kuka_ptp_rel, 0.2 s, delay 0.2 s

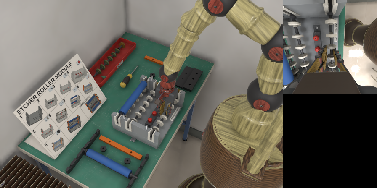R joints 0 6 49 110 1 14 90, 409 3 73, 0 0 -100, -100 1 0, 21. Torso joints 361. Base. Camera 95 818 1232, 31 -57 -76, -88 -48 0

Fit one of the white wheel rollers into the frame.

PTP_REL {A1 -0.13, A2 0.52, A3 0.32, A4 -0.32, A5 -0.04, A6 -0.53, A7 0.17}
GRIP(10.9)
